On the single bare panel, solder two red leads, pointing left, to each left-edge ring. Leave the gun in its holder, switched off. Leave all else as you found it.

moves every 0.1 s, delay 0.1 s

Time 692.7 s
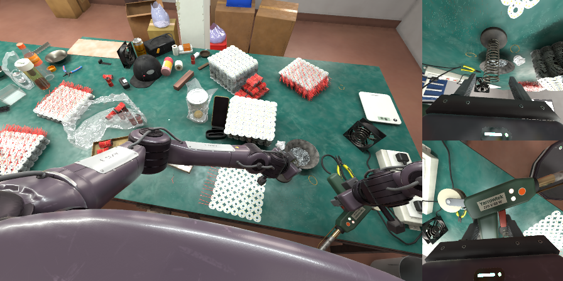C558 R608659292515597519413522456054e629566216 L578670329561570538447500585075e462598302 E512558

R496485504507485496500 L482472489
R496484503507485496500 L473477491499497501500e475496506
R496484503507486496500 L459485493497493502500e467498503
R497485504508486496500 L451490495496491502500e463501499
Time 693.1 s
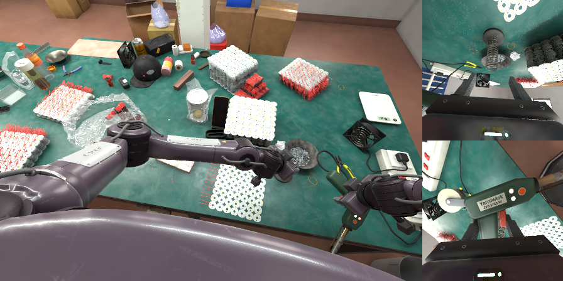C558 R606653294515593532427533440054e630553213 L569659325559570539445500584075e450596306 E512558

R497484504508486495500 L451492496496490502500e464502495
R496484503507486495500 L451492496496490503500e465502493
R496485504507485496500 L449490495496490503500e465501491
R496486504507485496500 L449491495496490503500e465501488
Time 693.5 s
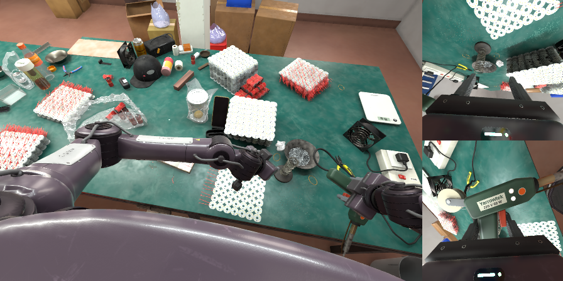C558 R606647296513588546444544430054e630539212 L548654323551575543434502575075e433596304 E512558

R496486504507486496500 L451492496497490503500e468501486
R495486504509486497500 L451492496497490503500e470501485
R494485505511486500500 L450493494496490503500e471500483
R492483505511486501500 L450493494496489503500e474500482
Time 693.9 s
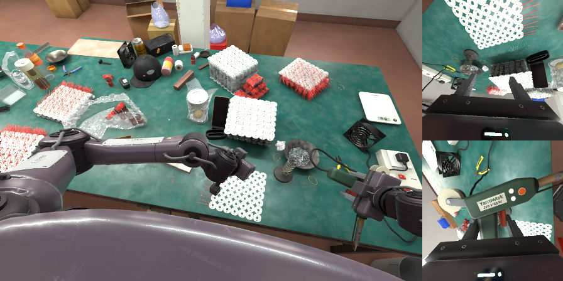C558 R604641299505581558463555425054e627528211 L526650321541579546423503564075e417596298 E512558

R491483505512486502500 L450493494496489503500e476499483
R491483506512486502500 L451492494496490503500e479497485
R492483507512486502500 L451491494496490503500e481490490
R491483507512486502500 L451492494496489503500e481487493
